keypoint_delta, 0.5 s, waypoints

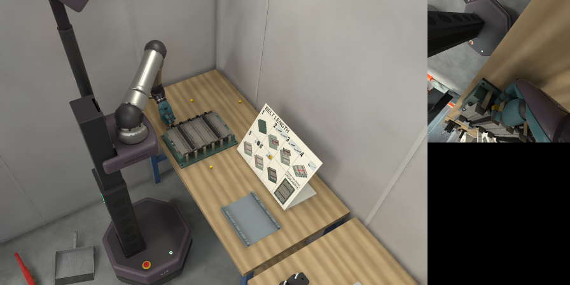R -227 1433 1380, 50 1 -86, -1 100 1, 3, tips 15 33 124, 16 59 126, 6 43 71, -10 40 63, -21 39 57. Base. Camera 1488, 0 75 66, 100 -1 0

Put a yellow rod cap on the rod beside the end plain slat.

R502502499498501499499492498t500503499i501497499m500500500r500500500l500500500 B500501500
